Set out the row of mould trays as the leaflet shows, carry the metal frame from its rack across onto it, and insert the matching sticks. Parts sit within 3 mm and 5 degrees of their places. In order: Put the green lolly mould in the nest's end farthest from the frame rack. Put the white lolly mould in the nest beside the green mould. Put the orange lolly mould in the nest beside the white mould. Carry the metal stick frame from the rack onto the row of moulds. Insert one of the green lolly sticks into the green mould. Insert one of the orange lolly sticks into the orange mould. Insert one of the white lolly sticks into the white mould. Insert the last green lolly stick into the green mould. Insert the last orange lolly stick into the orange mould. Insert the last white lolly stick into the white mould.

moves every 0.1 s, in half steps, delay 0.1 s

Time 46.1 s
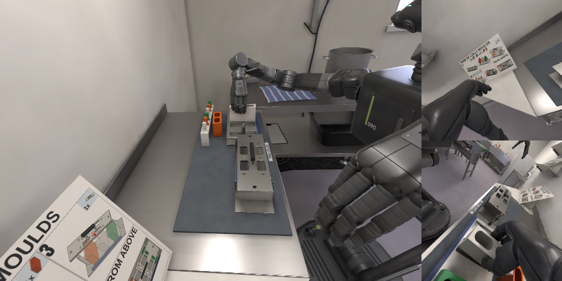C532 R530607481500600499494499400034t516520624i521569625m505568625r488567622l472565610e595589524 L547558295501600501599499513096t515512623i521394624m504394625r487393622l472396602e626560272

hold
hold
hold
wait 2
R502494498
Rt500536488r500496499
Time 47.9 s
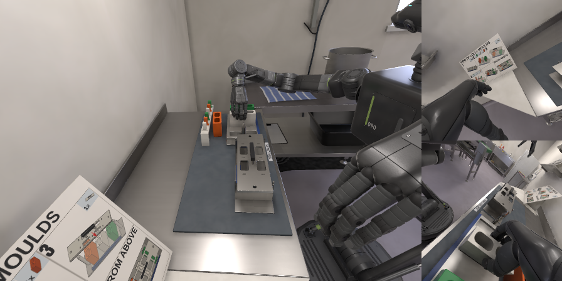C532 R530614480501600499498499400034t514519625i521568625m504568625r487567622l472566609e595592524 L548558295501600501599499513096t515512623i521394624m504394625r487393622l472396602e626560272

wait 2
R502500500t500527493i500487497m500492497r501497499
Rt500510498i500496499m500497499r500499500l500499500
Rt500499500i500501500m500501500r500501500l500501500
Rt500499500i500501500m500501500r500501500l500502500
Rt500499500i500502500m500502500r500502500l500503500
Rt500499500i500502500m500503500r500503500l500503500
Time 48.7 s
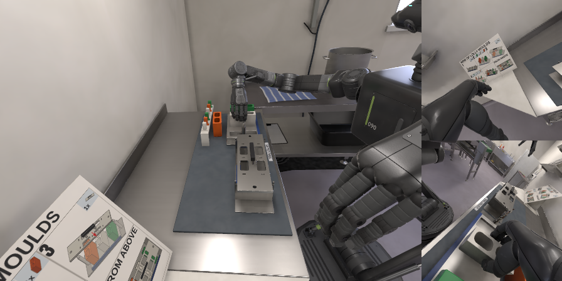C532 R530615480501600499498499400038t514517625i521570626m504569625r487568622l472567609e596592524 L548558295501600501599499513096t515512623i521394624m504394625r487393622l472396602e626560272

Rt500496500i500506500m500506500r500507500l500507500
Rt500493500i500510500m500511500r500511500l500514500
Rt500492500i500512500m500512500r500512500l501514500
Rt501496500r500509500
Rl500504500
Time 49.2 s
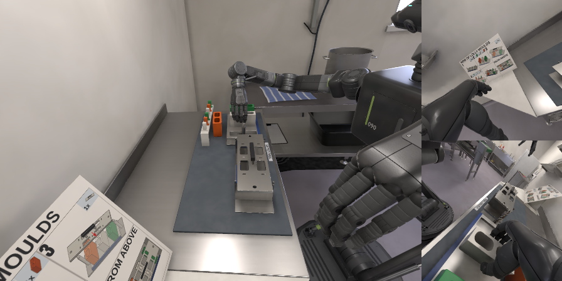C532 R530615480501600499498499400055t514510625i522580626m504580625r487580622l473582609e596592524 L548558295501600501599499513096t515512623i521394624m504394625r487393622l472396602e626560272

Rl499503500
R502496500
R502484500
R502468502
R500448500
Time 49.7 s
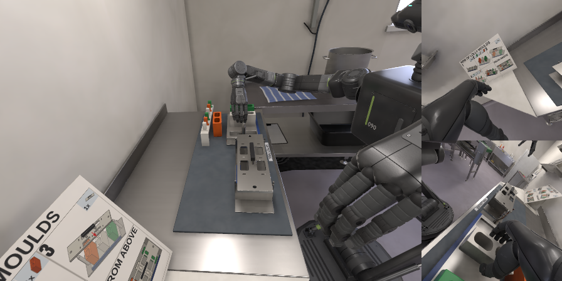C532 R530614480501600499498499400060t515509625i522584626m504584625r487584622l472587609e595592524 L548558295501600501599499513096t515512623i521394624m504394625r487393622l472396602e626560272

R496438500500504500500
R494448499500514500500
R494466499502526500500
R494482499502536500500
R492486501500542500500e525488519
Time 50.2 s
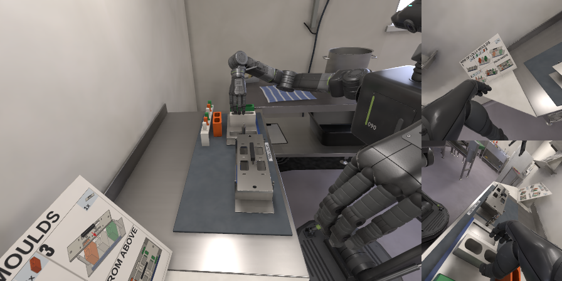C532 R528603479501600500484500401060t515509625i522584626m504584625r487584622l472587609e594589523 L548558295501600501599499513096t515512623i521394624m504394625r487393622l472396602e626560272

R492490501500544500500
R490492501500544502500
R490492499500544502500
R490494499500544500500
R490494499500544500500
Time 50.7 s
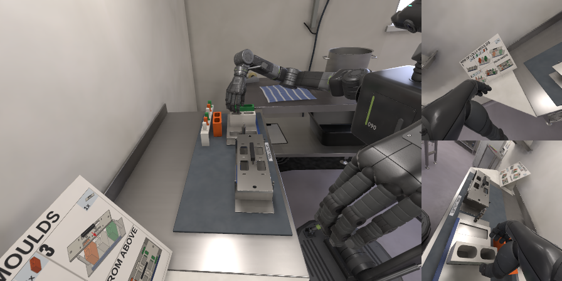C532 R525601480501600499450500414060t515509625i522584626m504584625r487584622l472587609e599587527 L548558295501600501599499513096t515512623i521394624m504394625r487393622l472396602e626560272

R488496500500542500500
R486496500500544502500
R486496498500542502500
R488496498500544502500
R488498498500544500500
